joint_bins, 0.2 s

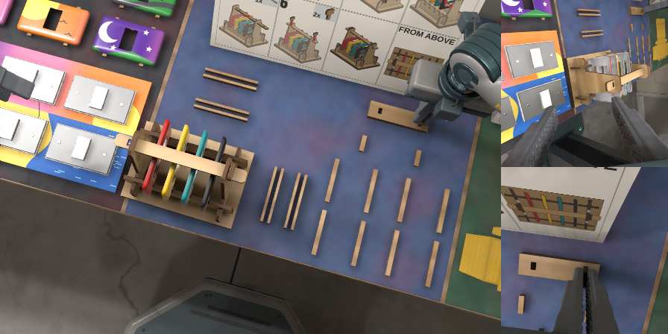R joints 94 38 -95 95 -87 87 -123, 641 -211 40, 0 0 -100, 0 -100 0, 5. L joints 103 86 -88 104 138 -87 22, 452 406 210, -1 -72 -69, -1 -69 72, 70. Torso joints 576. Base. Camera 269 17 1001, 21 4 -98, 27 -96 2

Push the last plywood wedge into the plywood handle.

133 127 131 129 133 134 130 0 128 128 128 128 128 128 128 140 128 128 128 128
